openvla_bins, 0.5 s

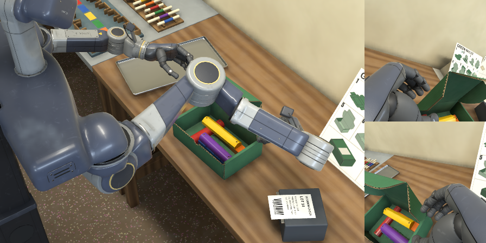R 225 32 1471, -64 17 75, 58 -54 62, 40, tips 15 19 124, 21 74 125, 4 74 125, -12 75 122, -28 77 109. L 2 -156 1694, 55 77 -33, -83 47 -31, 40, tips 15 -20 124, 21 -75 125, 4 -74 125, -12 -75 122, -27 -77 109. Base. Camera 1259, -3 -71 -70

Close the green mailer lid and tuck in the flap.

143 105 157 174 94 134 105 128 128 128 128 128 128 128 128 128 128 128 128 128 128 128 159 119 129 134 159 164 106 128 128 128 128 128 128 128 128 128 128 128 128 128 128 128 128 128 128
